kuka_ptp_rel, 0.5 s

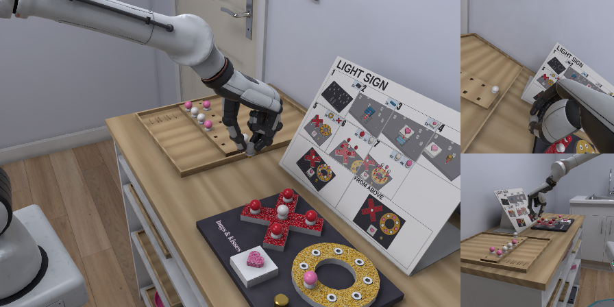R joints 13 -4 117 -10 34 -5, 594 -105 125, 1 1 -100, 97 -26 1, 12, tips 21 50 176, 33 83 178, 9 83 177, -14 61 80, -31 60 72. Torso joints 386. Base. Camera 51 -742 639, 51 67 -54, 79 -61 0

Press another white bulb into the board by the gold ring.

PTP_REL {A1 13.73, A2 0.06, A3 0.22, A4 12.72, A5 0.52, A6 -19.76}
GRIP(0.0)
